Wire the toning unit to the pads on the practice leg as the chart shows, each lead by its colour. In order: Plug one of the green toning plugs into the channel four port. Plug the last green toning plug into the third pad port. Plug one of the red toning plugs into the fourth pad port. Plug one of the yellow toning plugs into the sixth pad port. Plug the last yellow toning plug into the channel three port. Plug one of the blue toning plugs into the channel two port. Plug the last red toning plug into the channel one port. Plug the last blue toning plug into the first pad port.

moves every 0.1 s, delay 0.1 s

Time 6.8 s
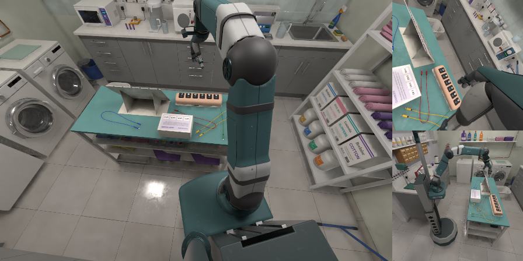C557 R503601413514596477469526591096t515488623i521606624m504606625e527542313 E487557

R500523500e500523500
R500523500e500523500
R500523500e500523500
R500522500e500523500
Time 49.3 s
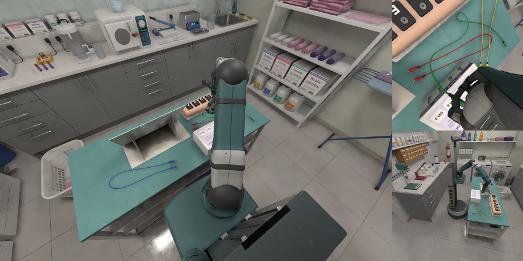C553 R517664403450566443564572527000t518536607i519556608m507545563e525564345 E469553

R470540525504496499500
R473541519504496500500
R477543512503496500500
R484544503502497500500
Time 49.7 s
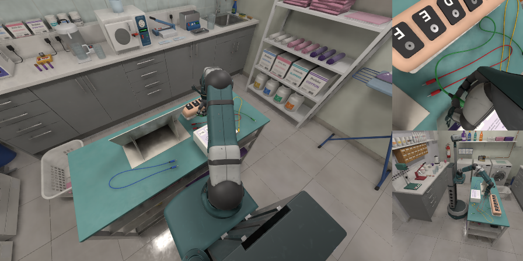C553 R506681411455568443563570534000t518536607i519556608m507545563e518577353 E469553

R492543496
R502532488
R507520485501502500500
R506508489
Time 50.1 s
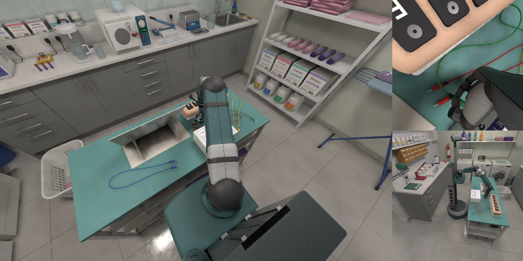C553 R505695407455569443563570534000t518536607i519556608m507545563e517582356 E469553

Rt500507496i501493496m500500499
R500500500t500504497i501496498
R500500500
hold
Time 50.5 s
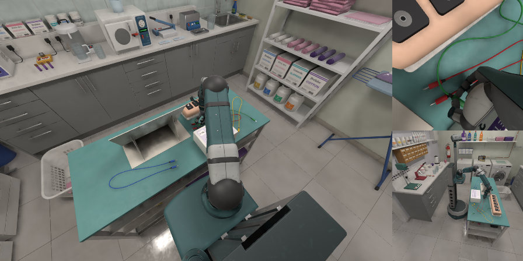C553 R505696406454569444563570534000t518535606i519556608m507545562e517581355 E469553

hold
R494501494502501500500
R488501488505502499500
R483502484507503499500
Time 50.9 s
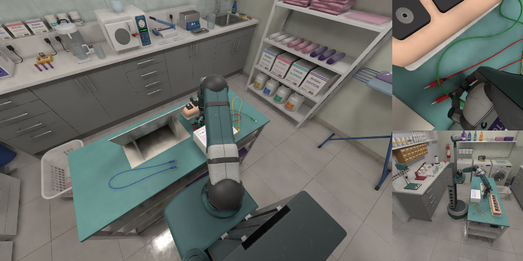C553 R502696403454572448564568536000t518535606i519556608m507545562e516578354 E469553

R482503482508503500500
R485503481508502500500
R490503482506502500500
R497502484
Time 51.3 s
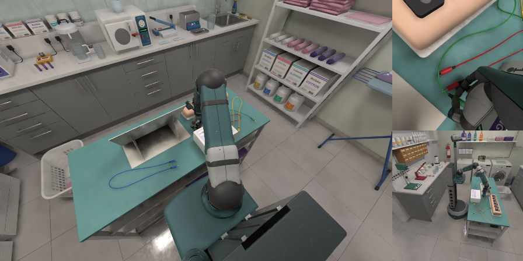C553 R496698396452576456566564541000t518535606i519556608m507545562e513571350 E469553

R502501488501501500500
R503500494
R502499498
hold
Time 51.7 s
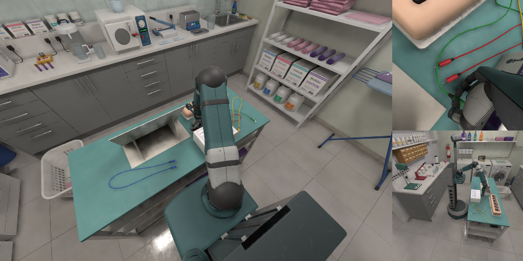C553 R497698394452577457566564540000t518535606i519556608m507545562e513569348 E469553

hold
R502500497498499500500
R503500495496499500500
R504500494
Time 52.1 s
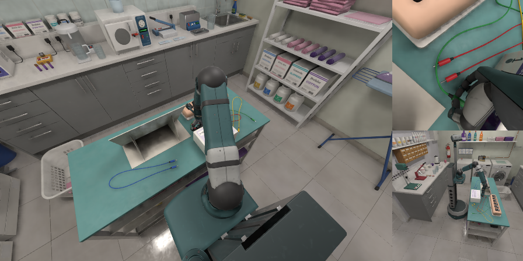C553 R498698392453575454566565539000t518535606i519556608m507545562e513569348 E469553

R503500495498499500500
R503500495
R502501496
R501500497
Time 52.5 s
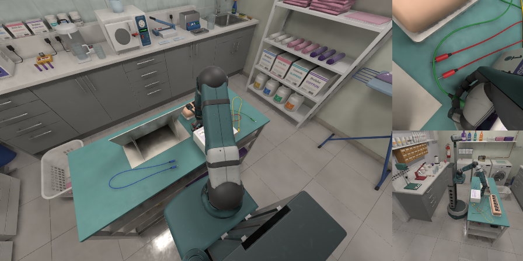C553 R499698391453575453565565539000t518535606i519556607m507545562e514569348 E469553

R501500498
R501500498
Rt500506497i501495497
Rt500507497i501494497
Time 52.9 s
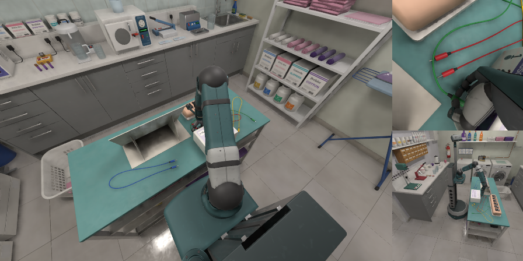C553 R499698390453575453565565539000t518535606i519556607m507545562e514568348 E469553

Rt500508496i501493496
Rt500509495i501492496
R501499499t500511494i501491495
R502498500
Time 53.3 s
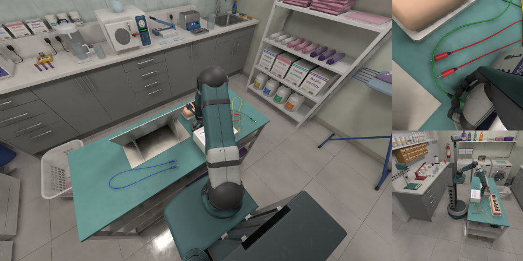C553 R499698390453575453565565539000t518535606i519556607m507545562e514568348 E469553

R503497500499499500500
R503497500498499500500
R503497500497499500500
R503497501498499500500
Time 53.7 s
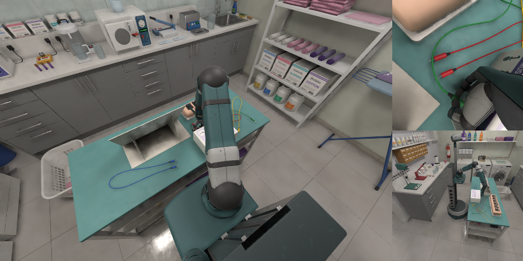C553 R500697391454574451565566538000t518535606i519556607m507545562e514569348 E469553

R503497501498499500500
R502498500499499500500
R501499500
Rt500509495i501492496
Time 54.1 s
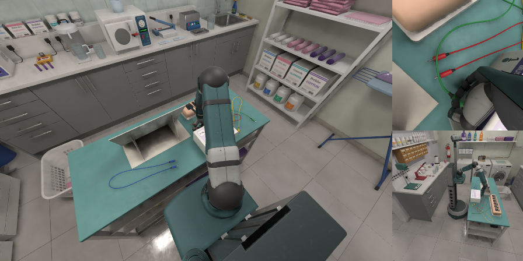C553 R501696391454573449564567538000t518535606i519556607m507545562e515569348 E469553

Rt501511494i502491495
Rt501509495i502492496
Rt501512493i502489494m500500501
R502499499i501490494
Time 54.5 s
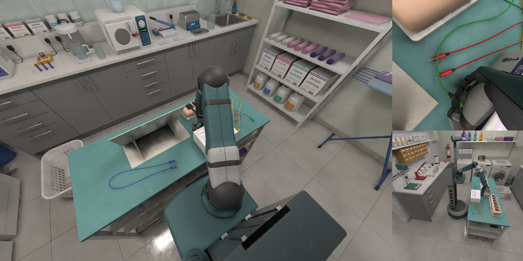C553 R501696391454573449564567538000t518535607i520555608m507545562e515569349 E469553

R503499498499498500500t500508495i500493496
R502500498495496500500t500509495
R501501499492494501500t500511494i500491495
R500500500490492501500t501513492i502489494
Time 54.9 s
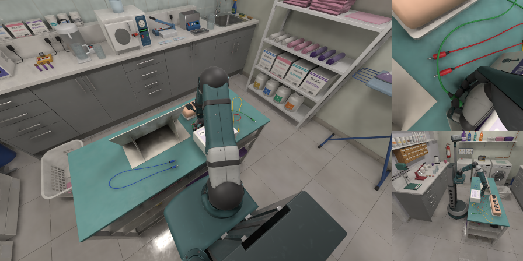C553 R501696390457568441561570536000t519535607i520555608m507545563e515571350 E469553

R500500500490492501500t501515491i502488492
R501501500490492502500i502489493m500500499
R501501500491492502500i503488492
R501500499494495501500t500512493i502491494
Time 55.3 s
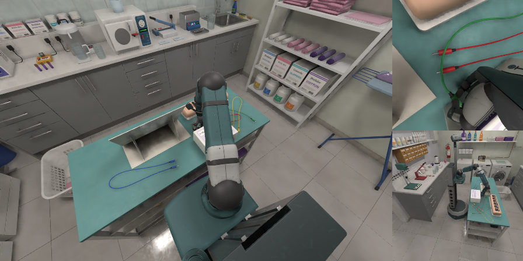C553 R502695390463560429556575534000t519535607i519555607m507545562e514578353 E469553

R502500498497498501500i502491495
R503500496t500514492i502490494
R504500495t500515490i502488493
R503501494t501517489i502487493
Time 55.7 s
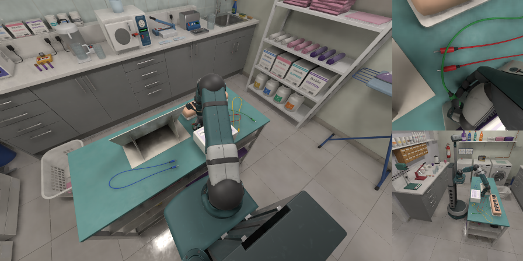C553 R503695389463557427555577533000t519535607i520554606m507545562e515578354 E469553

R503501493t501519488i502486492
R502501492
R502502491i502487493
R501503494t502513494i502490495m500500501
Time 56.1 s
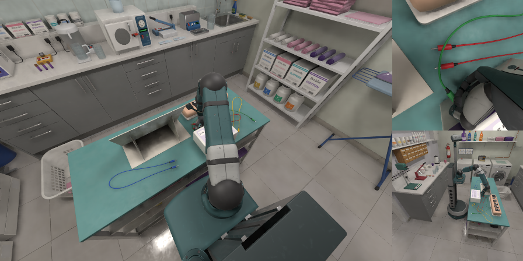C553 R503695388463557427555577533000t518540603i520550604m507545562e515577353 E469553

Ri502490495
Rt502514493i502489494
hold
Rt502514492i502488493
R500502495
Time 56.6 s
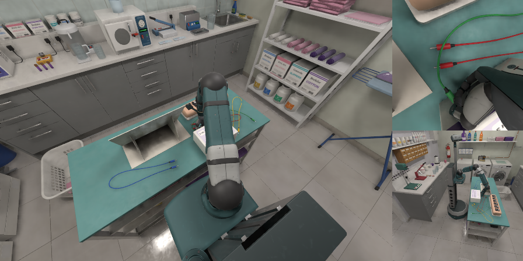C553 R504695388463558427555577533000t518541604i520550604m507545563e515577353 E469553

R501501495i502488493
Rt502514492
hold
Ri502487493
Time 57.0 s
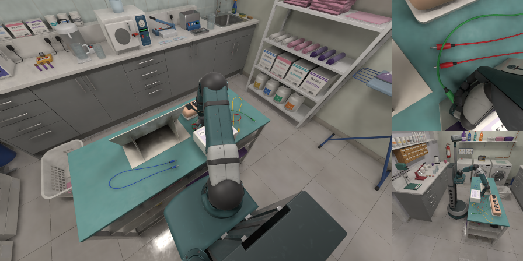C553 R504694388463557427555577533000t518541604i520550605m506545563e516577353 E469553

hold
Rt502515492
R500503494500502499500t502515491
R500504494501503499500
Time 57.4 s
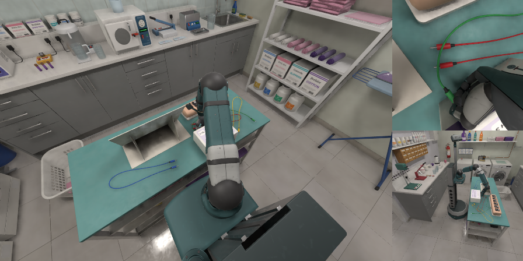C553 R504695388463558427555577533000t518541604i520550605m506545563e516577353 E469553

R500504494503503499500
R500503494503501500500i503487492
R499503494501498501500
R499503493499497501500
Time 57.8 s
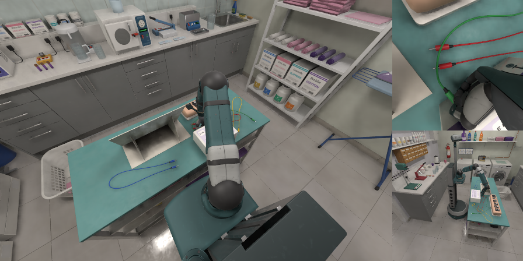C553 R504695388463560429555576536000t518541604i520550605m506545563e516575352 E469553

R499504493497497501500
R499505493495498500500
R499505494494499500500
R499505493494501499500i503487492
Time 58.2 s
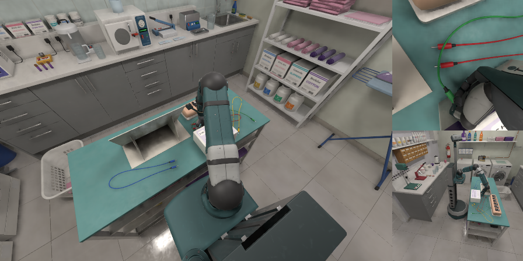C553 R504695388465556425553578533000t518541604i520550605m507545563e515578353 E469553

R500506493495502498500
R500506493497503498500
R501505493499504498500
R501505493500505498500
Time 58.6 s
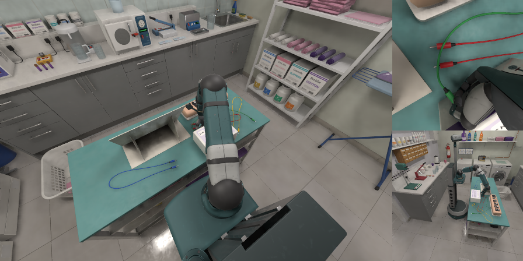C553 R504695388463555425556578529000t518541604i520550605m506545562e516579354 E469553

R501504492502505498500
R501503492503504499500
R501503492504502499500
R501502492504501500500
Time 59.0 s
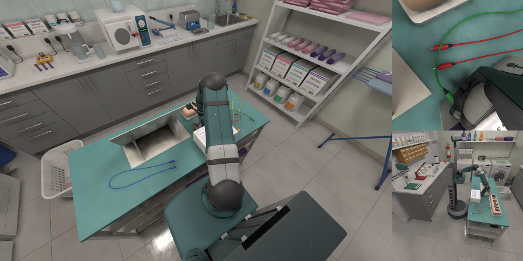C553 R504695388461559429557576531000t518541604i520550605m506545563e516577353 E469553

R501502492503499501500
R500502493501498501500
R500503493498499500500
R500504493495500500500
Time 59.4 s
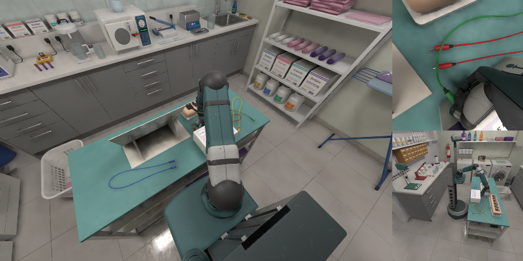C553 R504695388462560429555576535000t518541604i520550605m506545563e516575352 E469553

hold
hold
hold
R499499500t502513493i502489494m500500501
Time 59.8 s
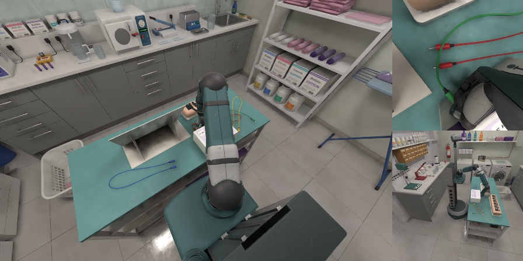C553 R504695388463558427555577533000t518541604i520550605m506545563e516577353 E469553

R498499502t501503498i500500499m500499505
R497500503503503499500t500492502i498512502m500499510
R496500504507505499500t500487502i498516502m500500506
R495500505510505499500t500488502i498514502m500500503
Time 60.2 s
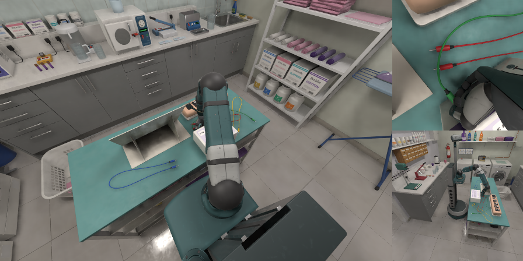C553 R503695389461561431557575533002t518534606i518560607m506544571e515576353 E469553

R495499505510505499500t500492501m500500502
Rt500497500m500500504
R500499502502502500500
R500500501
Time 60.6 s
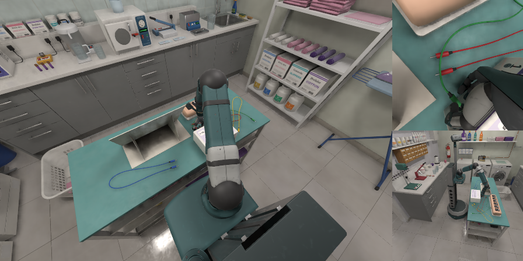C553 R502695391459567438560571537013t518527606i517567607m506544574e515573351 E469553

R500500500
Ri500499500
R498502498500499500500
R497505497
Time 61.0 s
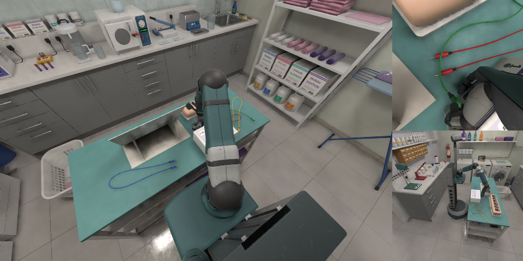C553 R501695391459567438560571537013t518527606i517566607m506544575e515573351 E469553

R496506497500499500500
R497505497
R498503497
R499502498
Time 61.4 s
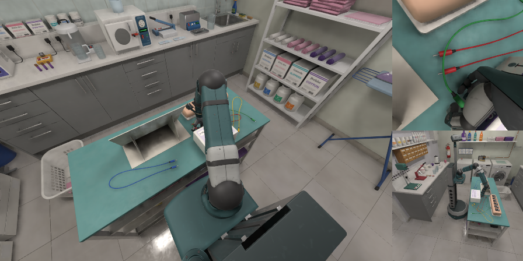C553 R500697390459567438559571538013t518527606i517566607m506544575e514573351 E469553

hold
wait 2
Rt500505500i500495500
hold
Ri501495500
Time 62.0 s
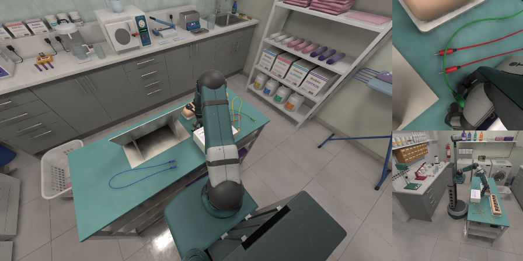C553 R500697389459567438559571538009t518529606i518564608m506544575e514573351 E469553

Rt500502500i501495500
Ri501495500
Rt500502500i500495500
Rt500503500i500495500
